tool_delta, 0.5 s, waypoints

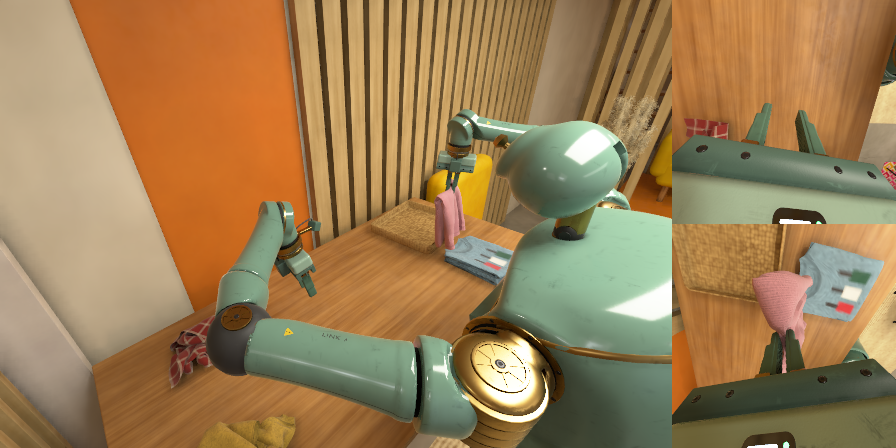R 352 439 953, -6 100 3, 93 7 -37, 7. L -104 516 593, 21 97 7, 53 -5 -85, 34. Base. Camera 1477, -3 50 87, 100 6 0

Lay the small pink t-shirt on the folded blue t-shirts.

R558537505502503555498 L500500500 B500500500
